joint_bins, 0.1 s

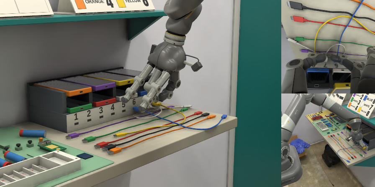R joints -46 54 -51 98 -99 -53 59, 688 126 45, 24 10 -97, -16 99 7, 12, tips 0 -19 158, 30 119 161, 0 16 160, -30 120 161. Torso joints 781. Camera -204 1060 352, 70 -68 -22, -70 -72 -1

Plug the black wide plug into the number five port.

123 122 129 132 126 127 112 24 128 128 128 128 128 128 128 128 128 128 128 128 128
